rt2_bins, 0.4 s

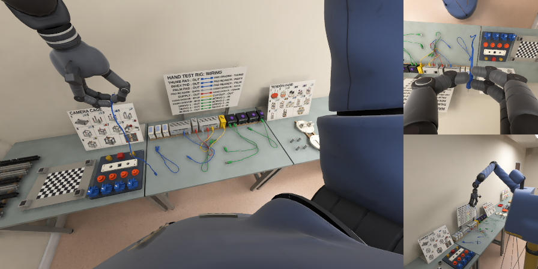R 537 196 596, 14 0 -99, 1 100 0, 1, tips 0 -14 158, 15 9 160, -15 11 160. Base. Head -12 52. Camera 130 -18 877, 60 -13 -79, -21 -98 0

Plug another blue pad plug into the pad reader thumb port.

0 129 131 119 127 129 128 255 128 128 128 128 128 128 128 128 128 128 128 128 128 128
